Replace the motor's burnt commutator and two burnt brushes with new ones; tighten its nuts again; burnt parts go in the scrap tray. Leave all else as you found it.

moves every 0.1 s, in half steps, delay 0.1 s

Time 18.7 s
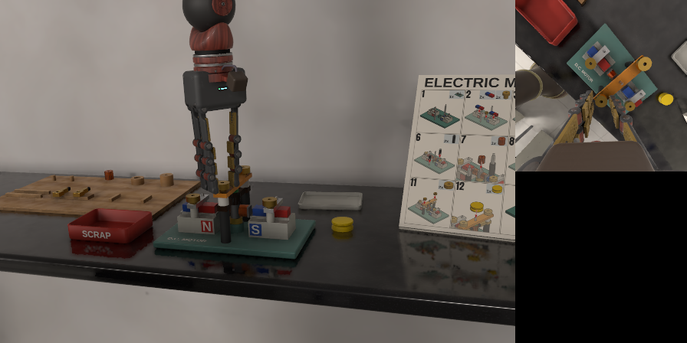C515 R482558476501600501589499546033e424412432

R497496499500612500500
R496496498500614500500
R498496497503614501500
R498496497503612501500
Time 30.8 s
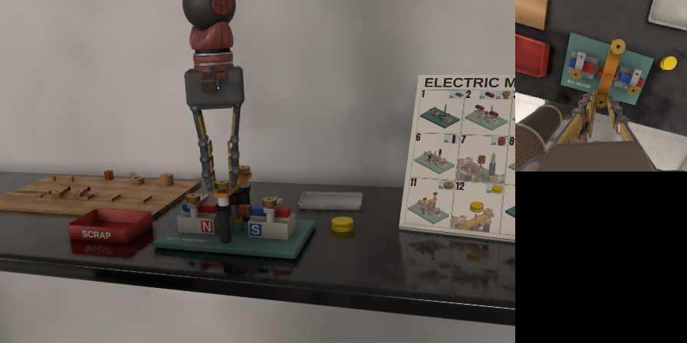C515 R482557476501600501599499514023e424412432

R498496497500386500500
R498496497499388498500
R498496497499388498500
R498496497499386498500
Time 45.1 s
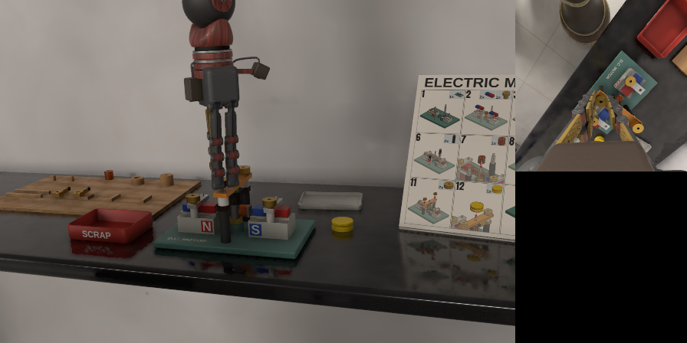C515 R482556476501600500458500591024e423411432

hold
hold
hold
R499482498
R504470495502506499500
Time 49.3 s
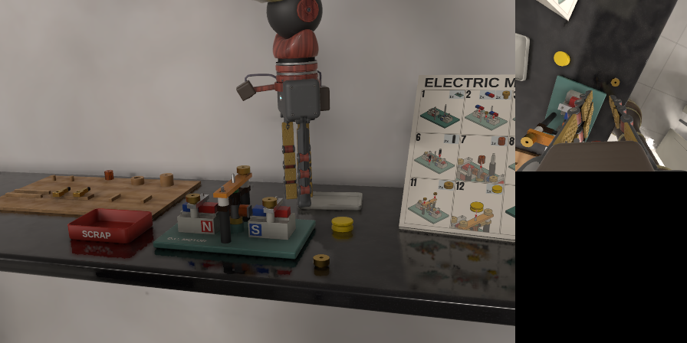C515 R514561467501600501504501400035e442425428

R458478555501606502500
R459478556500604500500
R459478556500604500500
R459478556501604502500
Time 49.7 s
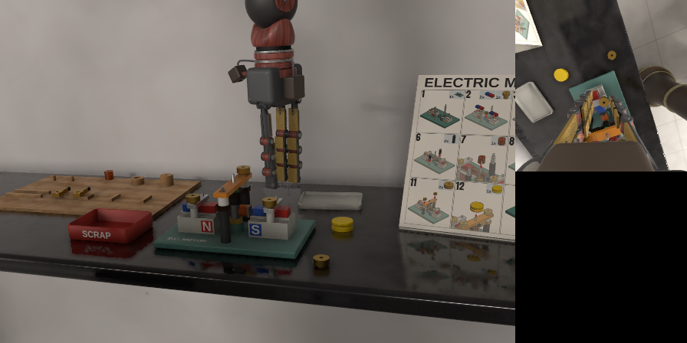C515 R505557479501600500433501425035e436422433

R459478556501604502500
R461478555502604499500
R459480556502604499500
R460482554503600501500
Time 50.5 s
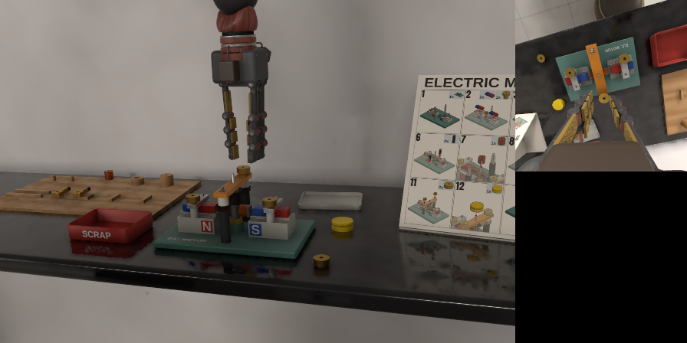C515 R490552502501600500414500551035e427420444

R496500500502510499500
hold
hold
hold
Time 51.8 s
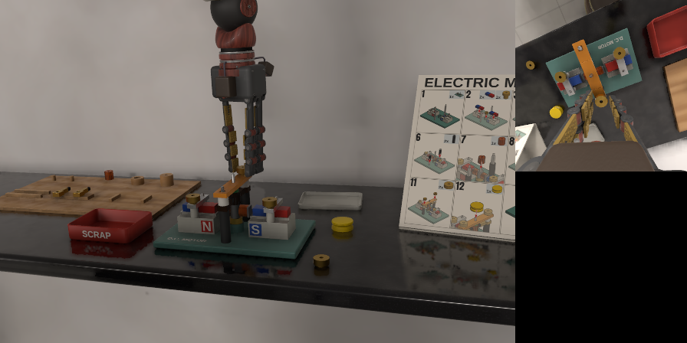C515 R490558503501600500418501558035e428424446

hold
R496496498500500500465
hold
hold
R499496498
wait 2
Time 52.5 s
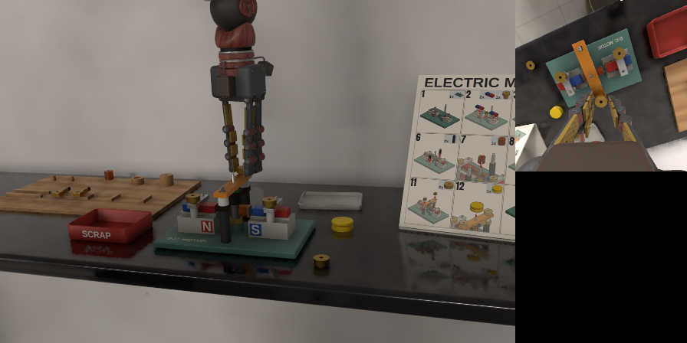C515 R490558503501600500418501558028e428424446

hold
hold
hold
hold
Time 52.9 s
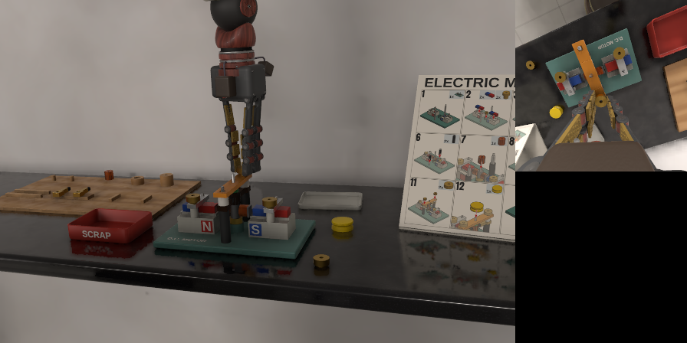C515 R490558503501600500418500558023e428424446

R498496497500494500500
R498496497500454500500
R498496497500410500500
R498496497500388500500
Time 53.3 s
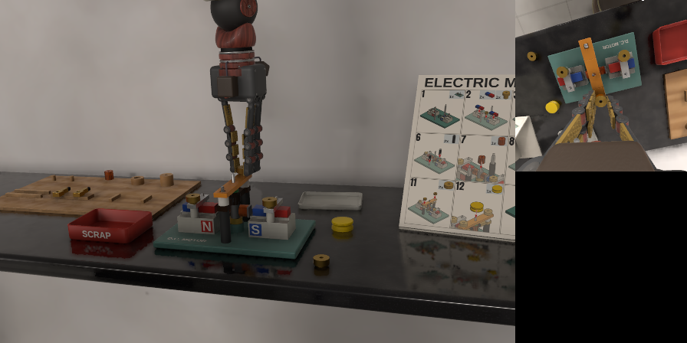C515 R490558503501600500408500540023e428424446

R498494497500384500500
R499494498499384498500
R498494501501384497500
R497494499502382499500
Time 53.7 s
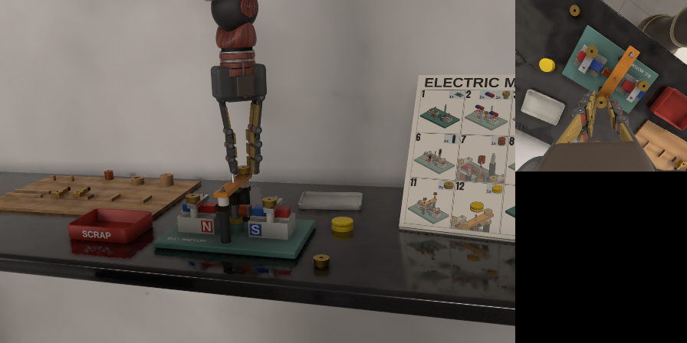C515 R490558502501600500409500459023e429424446

R497494499500384500500
R496494500500386500500
R496494500500386500500
R495494499500384500500
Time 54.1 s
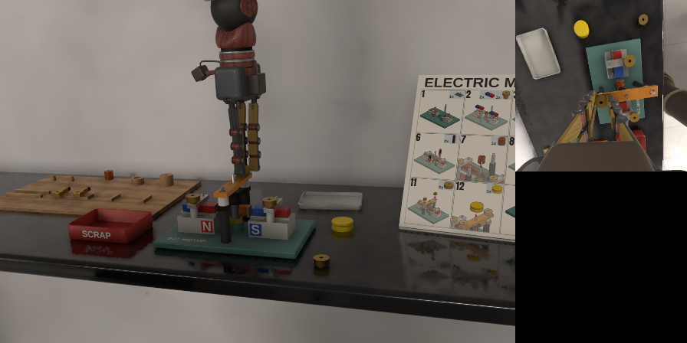C515 R490558502501600500470500405023e428424446

R495494499500384500500
R495494499500386500500
R496494498500386500500
R495494496500386500500
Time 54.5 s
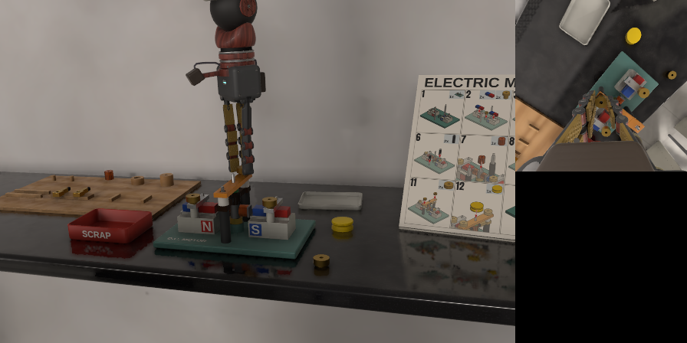C515 R490558503501600501551500414023e428423446

R495494496498386501500
R495494496498386501500
R495494496500386500500
R495494496500386500500
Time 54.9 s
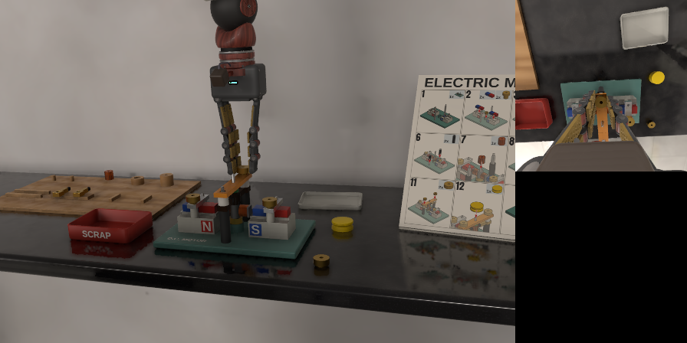C515 R490558503501600501598499481023e428423446

R497494495499386498500
R497494495499386498500
R497494495499386498500
R498494497499386498500
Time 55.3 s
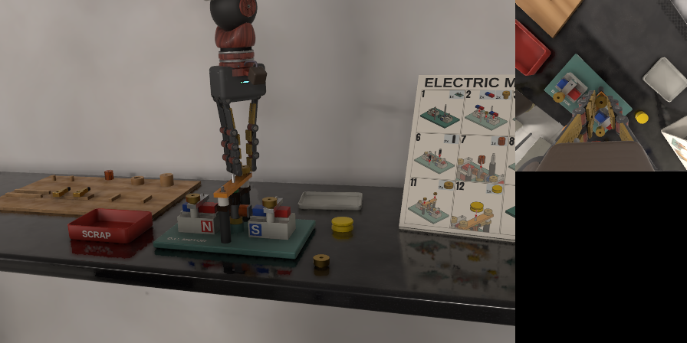C515 R490558503501600501580499560023e428423446

R498494497499386498500
R498494497499384498500
R500494496499384498500
R501494497499386498500
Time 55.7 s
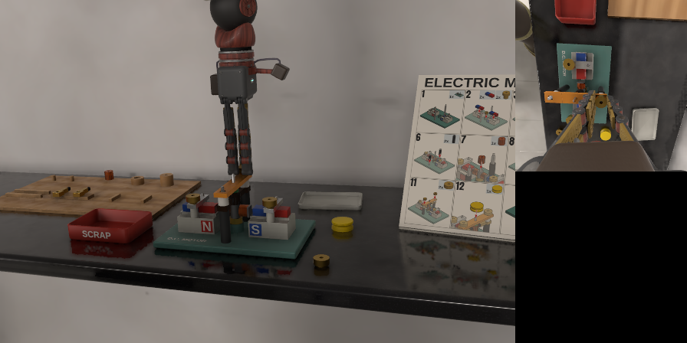C515 R489558503500600501509499600023e428423446

R499494498499394498500
R499494498499432498500
hold
hold
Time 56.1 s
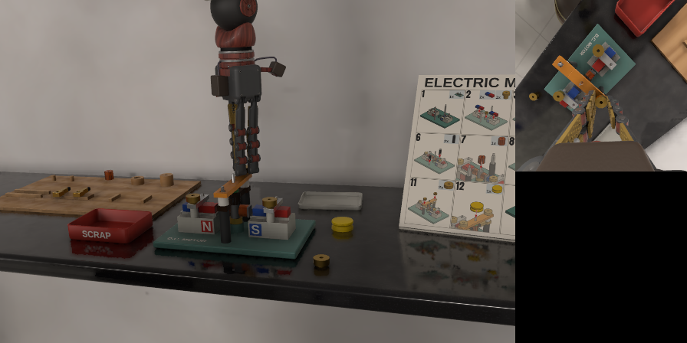C515 R489558502500600500450500587023e428423446

hold
R499496498502508499514
R499496498502522499510
R499496498499556498500
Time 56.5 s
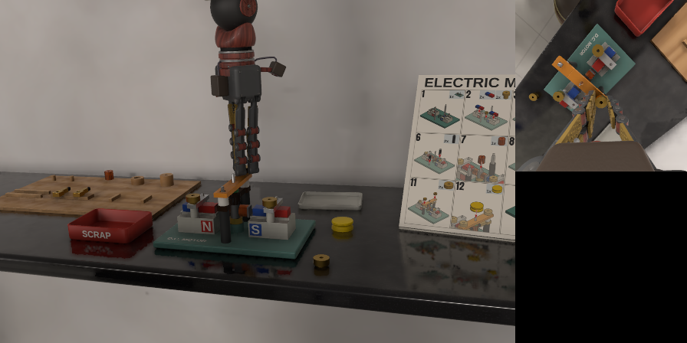C515 R489558502500600501454499589023e428423446

R499496498500588500500
R499496498500608500500
R498496497500612500500
R496496498500614500500
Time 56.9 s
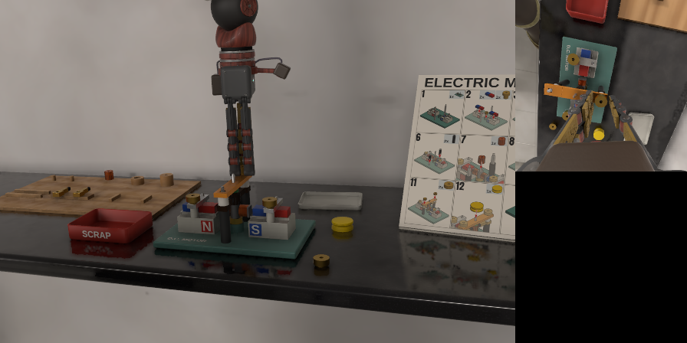C515 R490558503500600500516499599033e429423446

R496496498500614500500
R496496498500612500500
R496496498500612500500
R498496497500614500500
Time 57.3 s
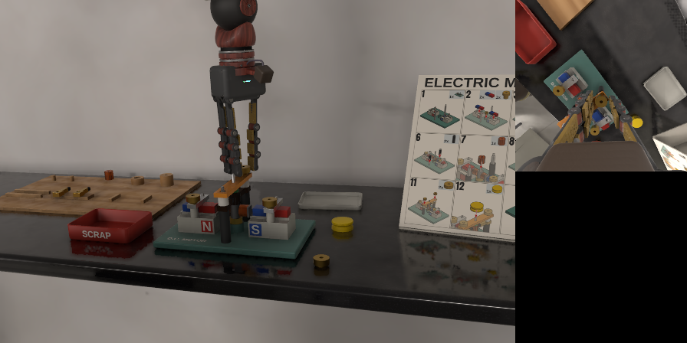C515 R490558503501600501584499555033e428423446

R498496497500614500500
R499496498500612500500
R497496499500612500500
R496496498500614500500
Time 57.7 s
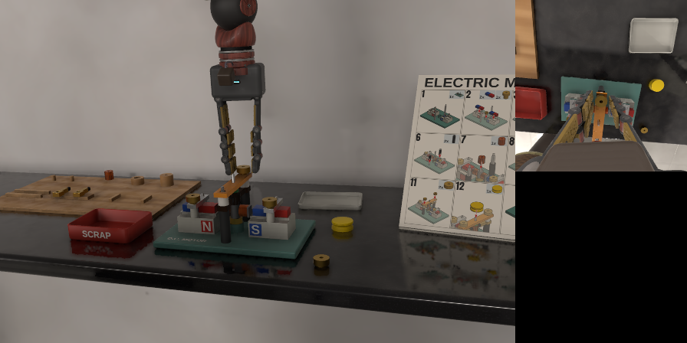C515 R490558503501600500597500475033e428423446

R498496497502614499500
R498496497502612499500
R498496497500612500500
R496496498500614500500
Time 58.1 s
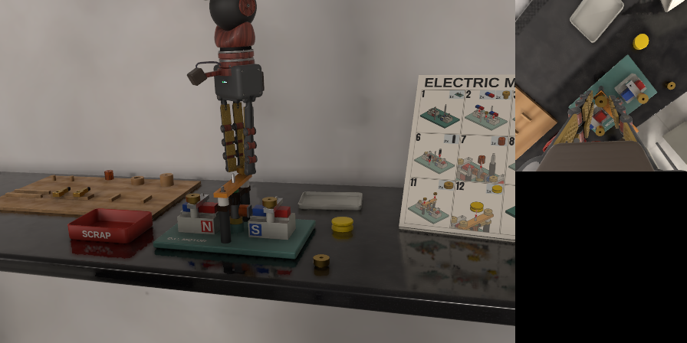C515 R490558502501600501547500412033e428423446

R497496499500614500500
R497496499500612500500
R498496497502612499500
R498496497502612499500
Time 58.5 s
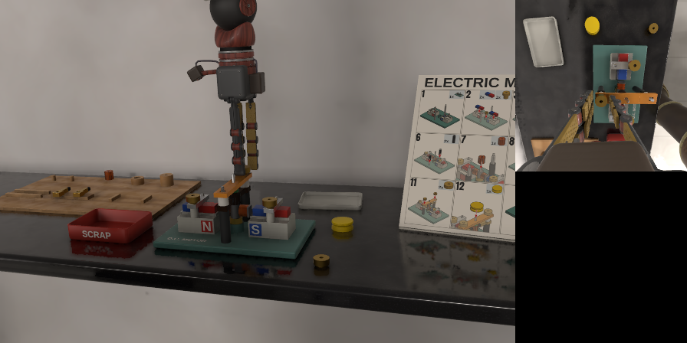C515 R490558503501600500467500406033e428423446

R498496497503614501500
R496496498501614502500
R497496499500612500500
R497496499500612500500
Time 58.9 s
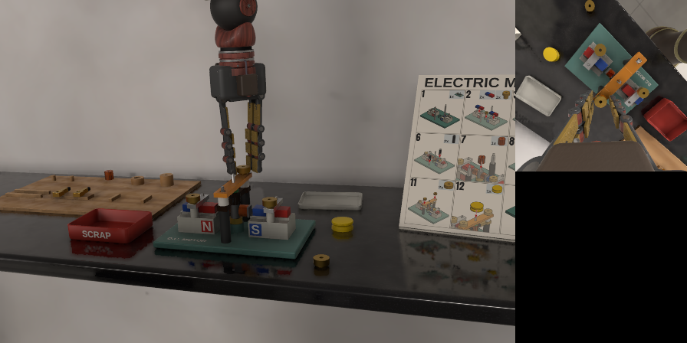C515 R490558502500600500408501461033e428423446

R499496498500614500500
R498496497500614500500
R498496497502606499500
R497496499502566499500
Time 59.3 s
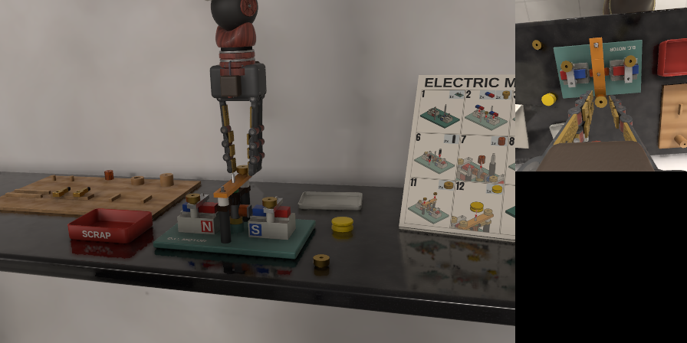C515 R490558502500600500409500541033e428424446

R497494499500524500500
R496496498
hold
R498496497500500500487
R499496498500498500500
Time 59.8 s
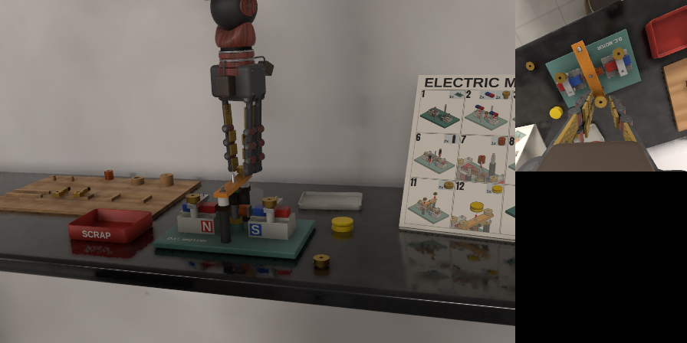C515 R490558503500600500419500558033e428423446

R499496498502496499500
R498496497502490499500
R498494497499480498500
R496496498499446498500
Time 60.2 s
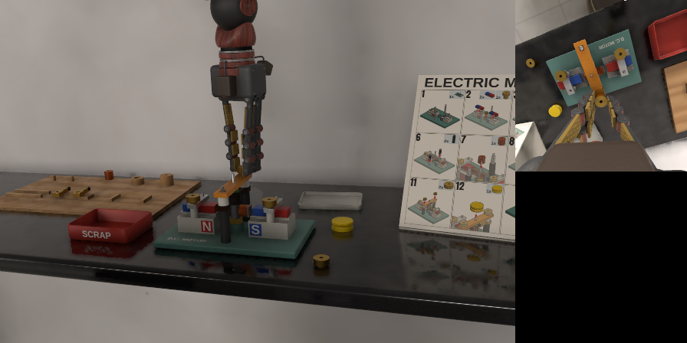C515 R490558503501600501416500554024e428423446

R499496498500412500500
R499496498500394500496
R499496498500390500500
R497496499500388500500
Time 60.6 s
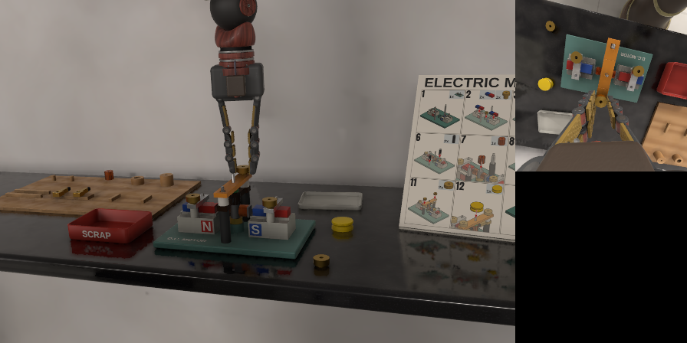C515 R490558502501600500400501493023e428423446

R497496499500386500500
R497496499500386500500
R497496499500386500500
R497496499500388500500
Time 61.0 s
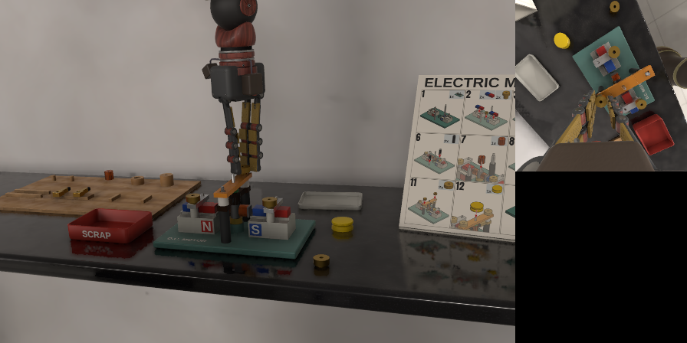C515 R490558502501600500437501422023e428423446

R497496499500388500500
R496496498500386500500
R496496498500386500500
R496496498500386500500
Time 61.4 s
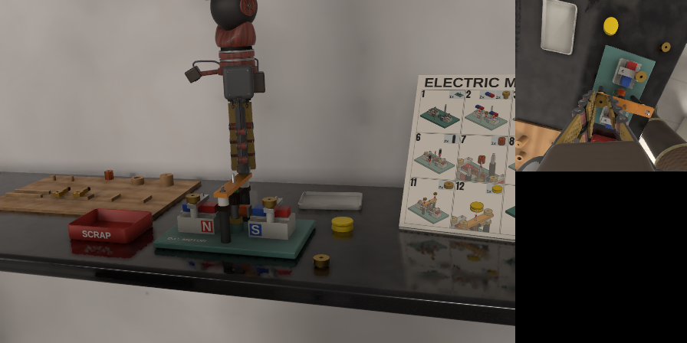C515 R490558502501600500515500401023e428423446

R496496498500388500500
R496496498500388500500
R496496498500386500500
R496496498500386500500
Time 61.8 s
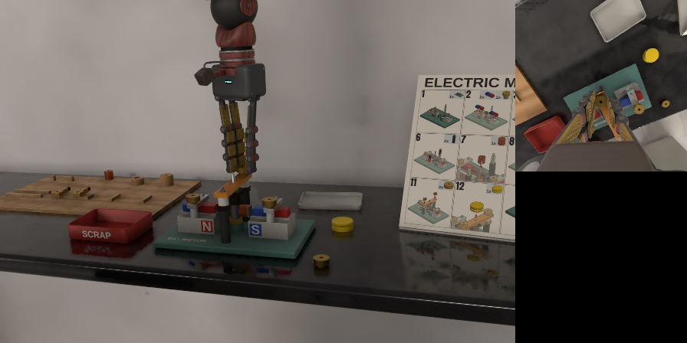C515 R490558503501600501583500444023e428423446

R496496498500386500500
R496496498500388500500
R496496498499388498500
R496496498499386498500
